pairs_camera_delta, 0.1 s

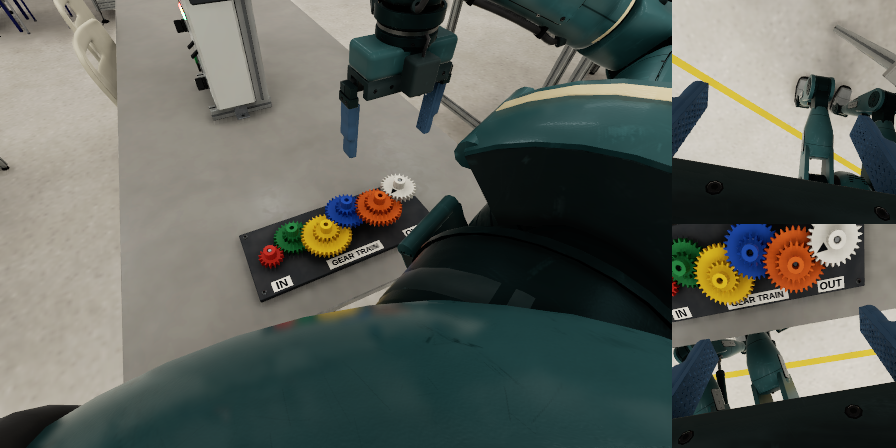R 72 -123 409, 0 61 79, 89 -35 28, 110. L -490 162 47, 0 62 78, 67 -58 46, 110. Base. Head -48 52. Camera 476, 0 -62 -78

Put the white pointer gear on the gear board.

R: position x=-14 y=+5 z=-24 rotation rx=-0.4 ry=+0.0 rz=+0.0 | L: position x=+0 y=+0 z=+0 | base forward=+0 left=+0 turn_left=+0.0
